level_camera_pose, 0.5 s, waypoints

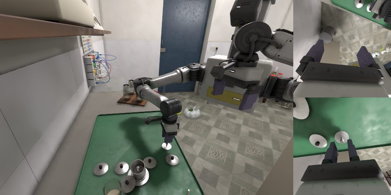R 114 466 519, 0 100 0, -16 0 99, 30. L 270 177 383, 0 100 0, -30 0 95, 94. Base. Camera 1329, 1 43 90, 100 -2 0
R528616380500600500484500599030 L568544346500600500470500595094 B500500500

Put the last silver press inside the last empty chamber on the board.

R529622379
